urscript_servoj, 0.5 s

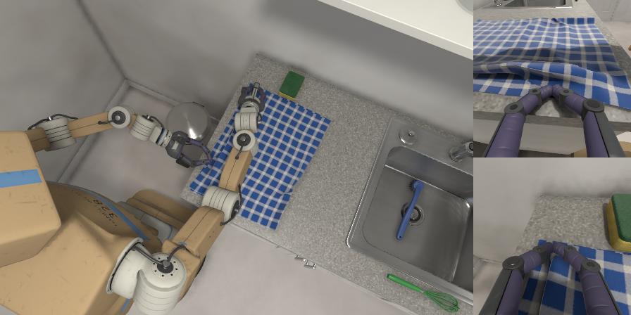R joints 44 6 -12 51 -17 -34 113, 697 -211 925, 80 21 -56, 17 -98 -11, 0, tips 0 -5 147, 0 6 147. L joints 40 -3 -54 68 -45 -12 118, 383 -178 922, 9 -89 -45, -99 -10 1, 0, tips 0 6 146, 0 -5 147. Torso joints 556. Camera 142 -389 1956, 27 12 -96, 43 -90 1
servoj([0.7632, 0.0965, -0.2162, 0.8918, -0.3018, -0.5881, 1.9752]) # right
rq_move(255) # right
set_thumb([0.000, -0.005, 0.147]) # right
set_index([0.000, 0.006, 0.147]) # right
servoj([0.6993, -0.0472, -0.9358, 1.1880, -0.7796, -0.2022, 2.0527]) # left
rq_move(255) # left
set_thumb([0.000, 0.006, 0.146]) # left
set_index([0.000, -0.005, 0.147]) # left
set_torso([0.556])

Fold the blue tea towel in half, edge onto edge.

servoj([0.8265, 0.0803, -0.2175, 0.7700, -0.2923, -0.5379, 1.9526]) # right
set_thumb([0.000, 0.006, 0.141]) # right
set_index([0.000, -0.010, 0.140]) # right
servoj([0.7008, -0.0490, -0.9380, 1.1802, -0.7791, -0.2023, 2.0494]) # left
set_thumb([0.000, -0.003, 0.141]) # left
set_index([0.000, 0.009, 0.140]) # left
